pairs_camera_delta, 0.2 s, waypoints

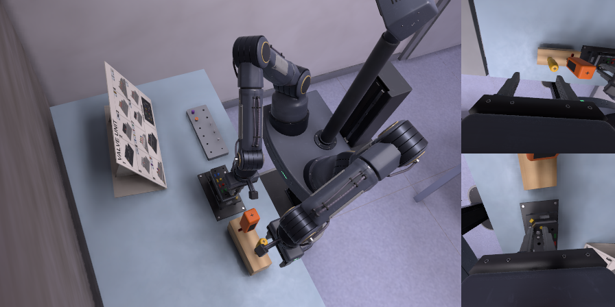R 16 130 1349, -19 51 84, -89 26 -36, 17. L 131 275 1095, -12 48 87, -41 -82 40, 76. Base. Camera 1349, 12 -49 -86

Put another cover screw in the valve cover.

R: position x=+0 y=-2 z=-4 rotation rx=+0.1 ry=+0.1 rz=+0.0 | L: position x=+0 y=+0 z=+0 rotation rx=-0.2 ry=+0.0 rz=-0.4 | base forward=+0 left=+0 turn_left=+0.0
